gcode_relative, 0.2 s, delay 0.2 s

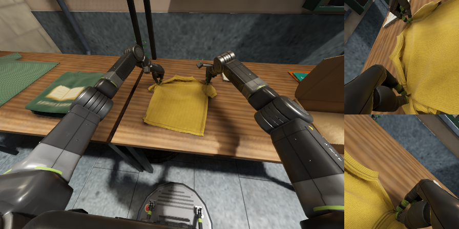R 755 -135 842, 5 0 -100, 100 9 5, 0, tips 12 38 125, 17 51 125, 6 45 63, -10 42 56, -22 42 51. L 716 166 846, 7 5 -100, -58 82 0, 0, tips 15 -40 125, 16 -54 126, 6 -45 63, -10 -43 56, -22 -42 51. Base. Camera 133 10 1293, 60 8 -79, 11 -99 -1

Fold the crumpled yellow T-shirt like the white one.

T1 G91 G1 X0.0 Y0.0 Z0.0 A0.0 B0.0 C0.0 S14.4
T1 M100 (thumb) -0.8 -19.1 2.9
T1 M100 (index) -2.8 25.6 3.1
T1 M100 (middle) 0.0 -1.3 3.8
T1 M100 (ring) 0.0 -1.2 7.3
T1 M100 (little) 0.1 -0.4 5.3
T2 G91 G1 X0.0 Y0.0 Z0.0 A0.0 B0.0 C0.0 S13.2
T2 M100 (thumb) -2.2 30.2 5.9
T2 M100 (index) -4.4 -32.2 6.9
T2 M100 (middle) 0.0 0.3 6.3
T2 M100 (ring) 0.1 2.3 7.0
T2 M100 (little) 0.8 2.0 5.0
